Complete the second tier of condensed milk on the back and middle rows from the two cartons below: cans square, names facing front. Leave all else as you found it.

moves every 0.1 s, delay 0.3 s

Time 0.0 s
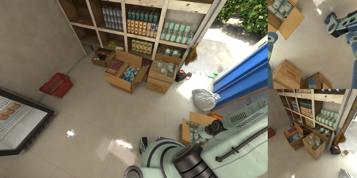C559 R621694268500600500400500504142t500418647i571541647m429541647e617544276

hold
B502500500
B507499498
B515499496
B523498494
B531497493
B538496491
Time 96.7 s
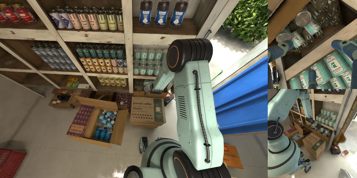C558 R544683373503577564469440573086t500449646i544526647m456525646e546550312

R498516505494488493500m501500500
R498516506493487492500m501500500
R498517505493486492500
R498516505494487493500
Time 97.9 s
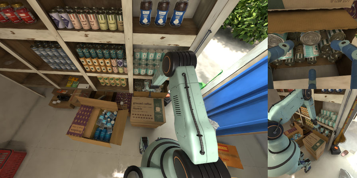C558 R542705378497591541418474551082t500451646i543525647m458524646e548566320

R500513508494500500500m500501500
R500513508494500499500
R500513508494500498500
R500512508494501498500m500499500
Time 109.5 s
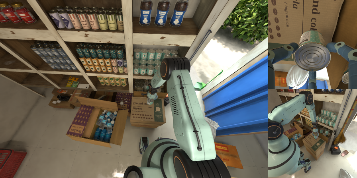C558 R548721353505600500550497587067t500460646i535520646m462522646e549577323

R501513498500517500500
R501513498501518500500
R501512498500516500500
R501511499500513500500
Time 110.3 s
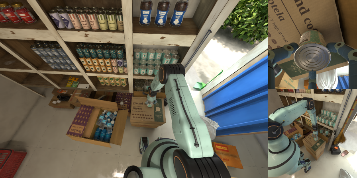C558 R549733351505600497586497552067t500460646i535520646m462522646e549588325

R500504500
R500504500
R500503500
R500502500
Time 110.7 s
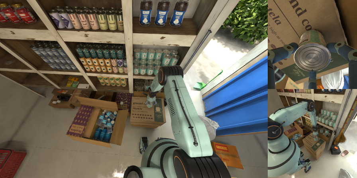C558 R549737351504600497589497546067t500460646i535520646m462522646e549592326

R501503500
hold
R500502500
hold
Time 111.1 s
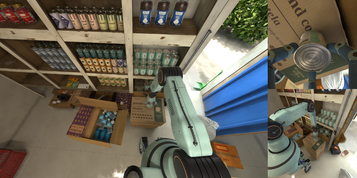C558 R549738351504600497589497546067t500460646i534520646m462522646e549593326

hold
R500503499t500513497i483490495m518490496
Rt500499500i499500500m500500501
Rt500498500i502501500m498501500
Rt500496500i503502500m497502500
R500502500t500490500i510505500m492505500
Rt500484500i516509500m487507500
Rt500488500i512506500m492504500
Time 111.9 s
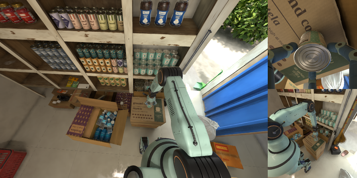C558 R549739351504600497589497546071t500458646i536522646m460523647e549593326

Ri506503500
Ri501500500
hold
hold
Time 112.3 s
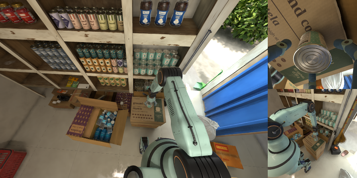C558 R549739351504600497589497546099t500444646i549529647m449529647e549594326

hold
R500500500501500501500
R500500500502500502500
R500499499504500503500
R501498499507499503500
R501498499510498503500
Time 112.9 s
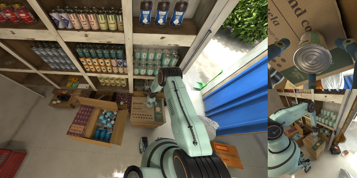C558 R549739351503600498589498546100t500442646i551529646m449529647e550594326

R500498498512498503500
R500498498513498501500
R500498498513498499500
R500499499513499498500
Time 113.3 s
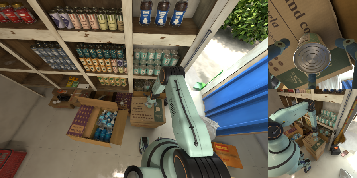C558 R549738351499600510588496547100t500442646i551529646m449529647e551592326

R500499499513499498500
R501499499513499499500
R501499499513499500500
R500500499513499500500
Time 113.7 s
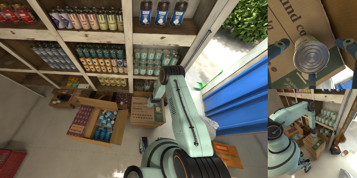C558 R549738351500596529587486547100t500442646i551529646m449529647e551591326

R499501500513498500500
R499501500513498500500
R500501500513499500500
R500501499513499501500
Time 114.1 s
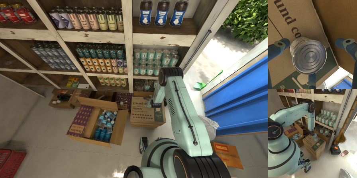C558 R549737351499589546586477545100t500442646i551529646m449529647e551594326

R500502499513499501500
R501502499514499500500
R500502500514499500500
R500503500513499501500
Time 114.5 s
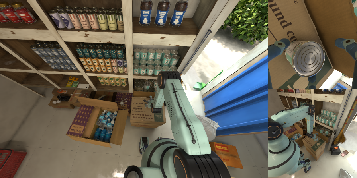C558 R549737352498578562585469542100t500442646i551529646m449529647e551601326

R500503499513499501500
R500503498513500500500
R500503499513500500500
R500502499511499500500
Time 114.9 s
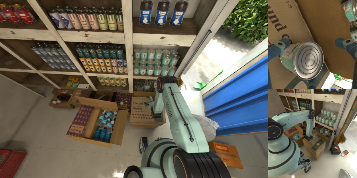C558 R549738352496565576585462536100t500442646i551529646m449529647e552611325

R500502499508499501500
R500502499506500501500
R500501500504500500500
hold
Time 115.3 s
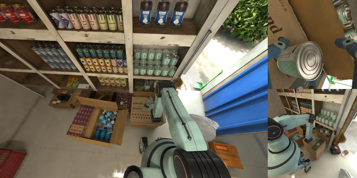C558 R549738352496551586585457530100t500442646i551529646m449529647e552622323

hold
Rt500505500i495497500m505498500
hold
hold
Ri495497500m504498500
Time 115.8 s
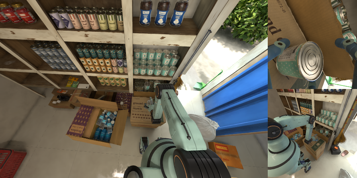C558 R549738352495547588585456528100t500442646i551529646m449529647e552626322

Rt500501500m504497500
Rt500503500i495497500m504497500
Rt500505500i496497500m499500500
Rt500505500i496498500m499500500
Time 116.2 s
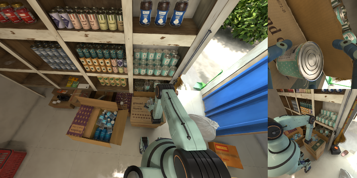C558 R549738352495547588585456528089t500447646i545526646m454527647e552626322

Rt500505500i496498500
Rt500500501i496498500
Ri496498500
Ri496498500
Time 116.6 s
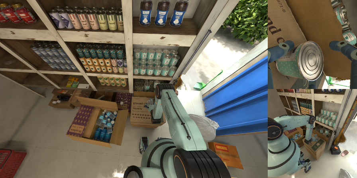C558 R549738352495547588585456528082t500451646i540523646m454526647e552626322

Ri496498500
Ri496497500
Ri496497500
Ri496497500
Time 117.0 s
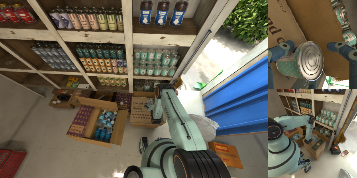C558 R549738352495547588585456528079t500451647i536521647m454527647e552626322

Ri496498500
Ri496498500
Ri496498500
Ri496498500
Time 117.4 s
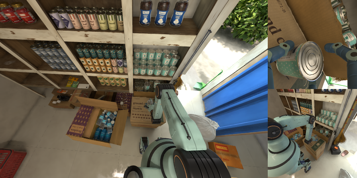C558 R549738352495547588585456528076t500451647i531517647m454527647e552626322

Ri496498500
Ri496498500
Ri496498500
Ri496498500
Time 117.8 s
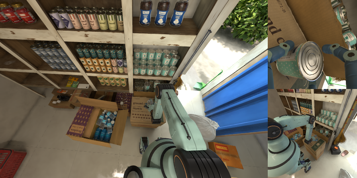C558 R549738352495547588585456528072t500451647i526515647m454527647e552626322

Ri496498500
Ri496498500
Ri496497500
Ri496497500
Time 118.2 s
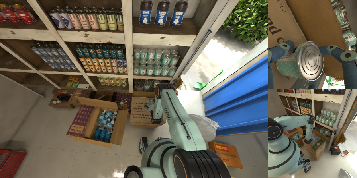C558 R549738352495547588585456528069t500451647i522513647m454527647e552626322

Ri496497500
Ri495498500
Ri495498500
Ri495497500
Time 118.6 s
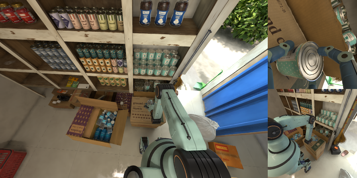C558 R549738352495547588585456528065t500451647i517510647m454527647e552626322

Rt500510499i489494494m513493499
Rt500521496i478487485m526485495
Rt500529492i470483475m536479489
Ri471484476
Rt500526493i472484477m534479489
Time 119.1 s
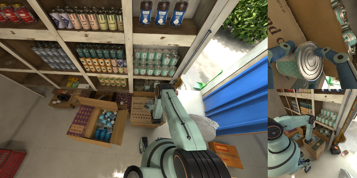C558 R549738352495547588585456528059t500453647i512507647m456526647e552626322

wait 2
R500500500
R500499500
R500497500
R500496500
R500494500i474485479
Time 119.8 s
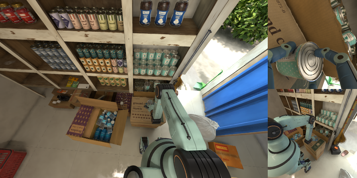C558 R549738352495547588585456528056t500455646i511507646m457526647e552626322

R500492500
R500491500t500526493i476486482
R500491499
R500491500
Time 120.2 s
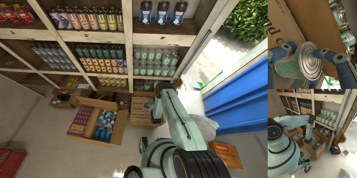C558 R549736352495547588585456528055t500454646i509506645m457526647e552625323

R500492500
R500493500
R500494500
R500496500i477487482m534478488
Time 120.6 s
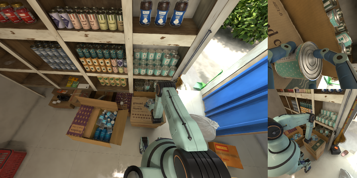C558 R549733352495547588585456528055t500454646i509505645m457526647e552621323

R500497500
hold
hold
hold
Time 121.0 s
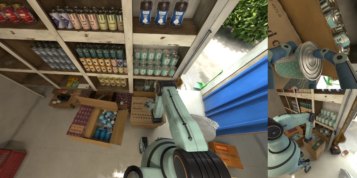C558 R549731352495547588585456528055t500454646i509505645m457525647e552619324

R500497499
R500493499i478487483
R500487499
R500481500
R500474501500501500500
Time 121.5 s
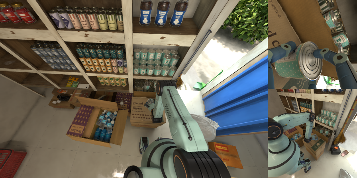C558 R549730352495547588585456528055t500454646i509505645m456525647e552619324

R499469502501502500500
R498464505501504500500i478488484m533478488
R497461507501506500500
R496461509502509499500
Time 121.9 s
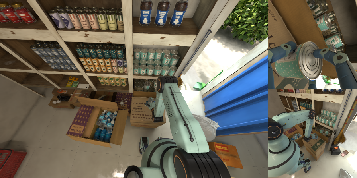C558 R549721352496547588585456527055t500454646i509505645m456525647e552611325

R495461511503511499500
R495461512503512500500
R495461513502513500500
R494461513502514499500i479488485m533477488
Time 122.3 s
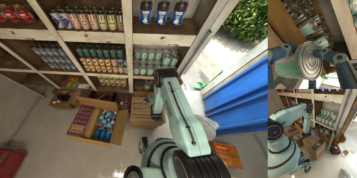C558 R548705355506545589587455517055t500454646i509506645m456525647e545596325

R493461514503514499500
R494461514503514499500
R494461515503514500500
R494463517502513500500
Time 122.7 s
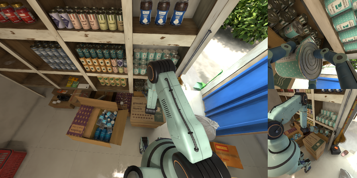C558 R546688361523542588589454499055t500454646i509505645m456525647e533578321

R495464519502512500500i480489486
R496465521501511500500
R497466523501511499500
R497466525501511500500
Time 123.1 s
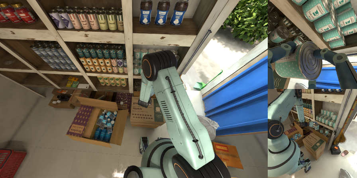C558 R545672368540539583587454480055t500454646i509505645m456525647e526562313

R497467525500510500500
R498467527500510500500
R499469527500510500500
R500473527500508500500i481489487
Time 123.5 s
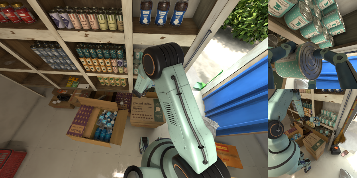C558 R544657378553538576582454466055t500454646i509505645m456525647e525552308

R502476528501507500500
R504482528501505500500
R505487526500504500500
R506493525
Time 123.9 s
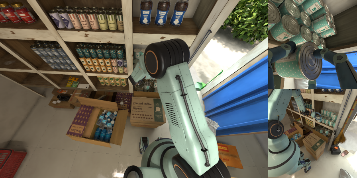C558 R544645389563539568577454455055t500454646i509505645m456525647e527548305

R508498526
R509501525501500500500
R509502524t500527492i482489488
R509502524
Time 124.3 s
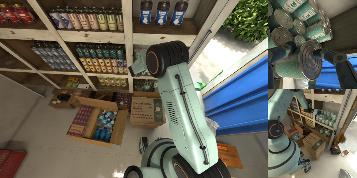C558 R546641401566539564574454451055t500454646i509505645m456525647e528551308

R510503523
R510502522
R510502521
R510502519
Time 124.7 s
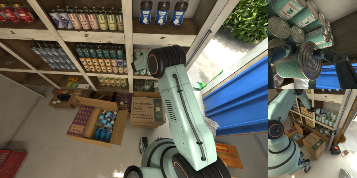C558 R551642411567538564574454451055t500454646i509505645m456525647e531557312

R510501517i482490488m533477487
R510501515
R510500515
R511500515i483490489
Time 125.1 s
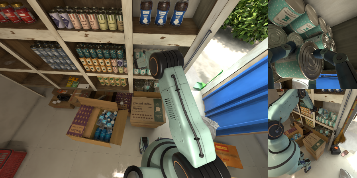C558 R555644421567538564574454451055t500455646i509505645m456525647e533563316

R511500514
R510501513
R508500511
R507499509
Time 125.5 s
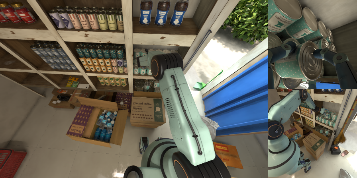C558 R560644427566538564574454451055t500455646i509506645m456525646e536568319

R506500507
R504500505i484491490m533476487
R502499503
hold
